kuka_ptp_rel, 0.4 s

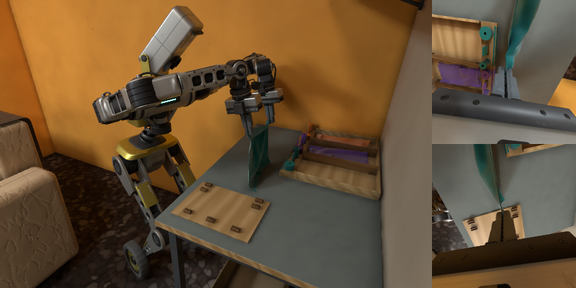R joints 112 3 -90 74 103 -86 -36, 474 74 966, 20 14 -97, 93 29 23, 2. L joints 128 60 -111 113 100 -90 -29, 424 276 939, 22 6 -97, -96 -18 -22, 2. Torso joints 260. Base. Camera 992 -586 1321, -65 63 -44, 70 72 -1

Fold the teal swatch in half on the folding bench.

R: PTP_REL {A1 -0.59, A2 1.31, A3 -0.97, A4 2.93, A5 5.69, A6 -2.38, A7 1.59}
R: GRIP(0.0)
L: PTP_REL {A1 0.24, A2 0.37, A3 -2.11, A4 0.65, A5 5.86, A6 -0.90, A7 -3.71}
L: GRIP(0.0)
SET_torso({t1 -1.9})
